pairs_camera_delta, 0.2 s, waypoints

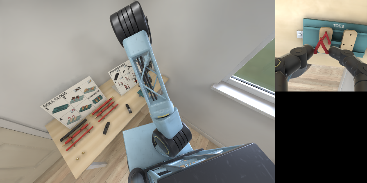R 62 -62 1022, -3 62 79, 61 -61 50, 26, tips 0 -25 176, 30 106 171, 0 23 178, -30 105 170. Base. Camera 906, 0 -59 -81

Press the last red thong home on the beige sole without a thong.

position x=+36 y=-21 z=+24 rotation rx=+0.2 ry=+3.3 rz=+4.5 grip=-15 thumb thumb_x=+0 thumb_y=+5 thumb_z=-1 index index_x=+0 index_y=+0 index_z=+0 middle middle_x=+0 middle_y=-7 middle_z=-2 ring ring_x=+0 ring_y=+0 ring_z=+0
